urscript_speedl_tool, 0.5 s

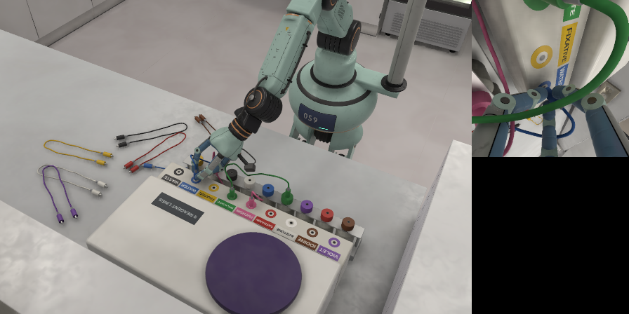R -89 885 841, -65 71 -25, -66 -70 -28, 10, tips 0 -13 146, 12 4 147, -12 5 147. Base. Camera 1027, 1 70 71, 100 -1 0

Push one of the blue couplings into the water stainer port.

speedl(in_tool([0.001, 0.000, 0.002, 0.00, 0.00, 0.00]), a=5)
rq_move(217)
set_thumb([0.000, 0.000, 0.000])
set_index([0.036, 0.013, 0.010])
set_middle([-0.036, 0.014, 0.010])
set_base([0.000, 0.000, 0.000])
